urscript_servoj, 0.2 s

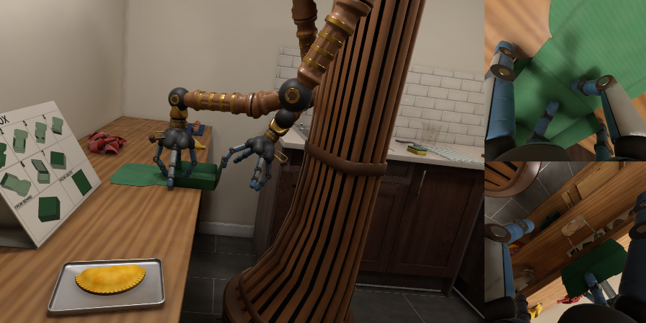R joints -29 -34 -20 109 -39 -60 63, 291 -48 870, 52 -4 -85, 85 -7 52, 150, tips 0 -90 179, 146 0 158, 0 79 179, -146 0 157. L joints -32 16 -5 70 2 -86 -158, 544 -89 859, -1 0 -100, 97 -25 -1, 46, tips 0 31 178, 126 0 173, -1 -34 178, -127 0 172. Torso joints 657. Camera 733 1163 1297, -33 -90 -28, -94 30 13
servoj([-0.5059, -0.5847, -0.3405, 1.9065, -0.6858, -1.0534, 1.1001]) # right
rq_move(60) # right
set_thumb([0.000, -0.090, 0.179]) # right
set_index([0.146, 0.000, 0.158]) # right
set_middle([0.000, 0.079, 0.179]) # right
set_ring([-0.146, 0.000, 0.157]) # right
servoj([-0.5539, 0.2776, -0.0857, 1.2153, 0.0271, -1.4960, -2.7586]) # left
rq_move(195) # left
set_thumb([0.000, 0.031, 0.178]) # left
set_index([0.126, 0.000, 0.173]) # left
set_middle([-0.001, -0.034, 0.178]) # left
set_ring([-0.127, 0.000, 0.172]) # left
set_torso([0.657])

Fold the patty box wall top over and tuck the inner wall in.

servoj([-0.4472, -0.5170, -0.3707, 1.9263, -0.6117, -1.1829, 1.0833]) # right
rq_move(83) # right
set_thumb([0.000, -0.081, 0.179]) # right
set_middle([0.000, 0.068, 0.179]) # right
servoj([-0.5542, 0.2720, -0.0865, 1.2061, 0.0247, -1.4756, -2.7582]) # left
rq_move(187) # left
set_thumb([0.000, 0.032, 0.178]) # left
set_index([0.126, 0.000, 0.174]) # left
set_middle([-0.002, -0.039, 0.181]) # left
set_ring([-0.128, 0.000, 0.172]) # left
